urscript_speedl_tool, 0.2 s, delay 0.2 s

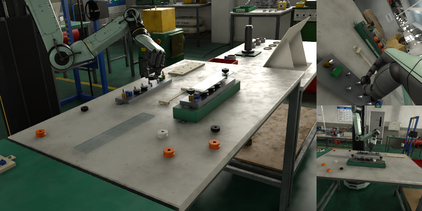R -50 366 1273, -17 94 -29, 79 -4 -61, 12, tips 18 33 148, 21 75 150, 8 54 75, -14 52 68. Base. Camera 435, -2 37 93, 100 6 0

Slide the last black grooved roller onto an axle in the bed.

speedl(in_tool([0.003, -0.004, 0.008, 0.02, 0.02, 0.00]), a=5)
rq_move(255)
set_thumb([-0.005, -0.025, 0.010])
set_index([-0.007, 0.025, 0.013])
set_middle([0.000, 0.000, 0.000])
set_ring([0.000, 0.000, -0.005])
set_base([0.000, 0.000, 0.00])
